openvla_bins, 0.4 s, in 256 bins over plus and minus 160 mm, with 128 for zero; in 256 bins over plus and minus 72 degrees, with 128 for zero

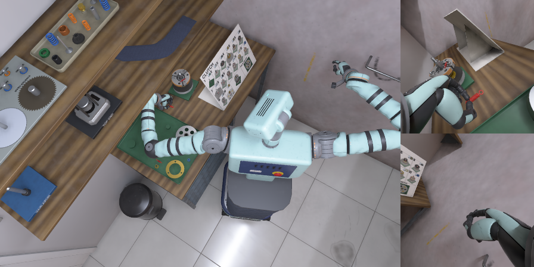R 661 -295 1322, 9 9 99, 1 -100 9, 0, tips 28 65 80, 24 92 102, 4 34 54. L -178 -160 1595, 22 55 80, -50 77 -40, 0, tips 15 -30 90, 15 -47 92, 5 -36 58. Base. Camera 2351, -8 -35 -93

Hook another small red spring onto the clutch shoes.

128 127 128 128 128 128 0 128 128 128 128 128 128 128 128 128 143 55 127 127 127 128 1 128 128 128 128 128 128 128 128 128 128 128 128
